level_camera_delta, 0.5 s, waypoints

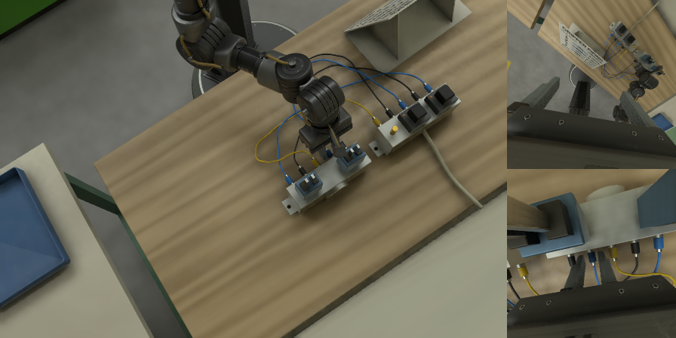R 94 1061 323, 14 97 -22, -84 0 -54, 24. L 268 540 642, 0 100 0, -49 0 -87, 110. Base. Camera 1111, -8 96 26, 100 8 0

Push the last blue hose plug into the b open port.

R483459505496499497500 L500500500 B500500500
